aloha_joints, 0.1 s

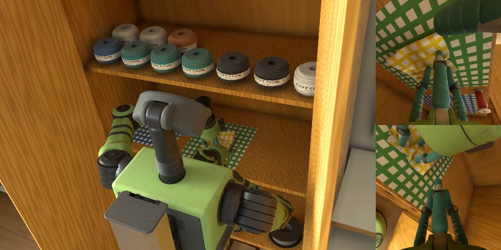R joints 39 3 -70 119 -17 -109 -26, 467 43 64, 84 0 -54, 54 0 84, 24. L joints 80 35 -85 99 72 -86 -22, 524 133 19, 19 2 -98, -98 -8 -19, 38. Torso joints 681. Camera -535 -449 1073, 67 43 -61, 45 -88 -13
[1.404, 0.617, -1.491, 1.723, 1.256, -1.505, -0.384, 0.37, 0.679, 0.061, -1.224, 2.081, -0.294, -1.900, -0.458, 0.24, 0.681]

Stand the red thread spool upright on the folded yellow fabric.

[1.401, 0.626, -1.485, 1.727, 1.262, -1.497, -0.388, 0.37, 0.679, 0.061, -1.224, 2.081, -0.294, -1.900, -0.458, 0.24, 0.681]
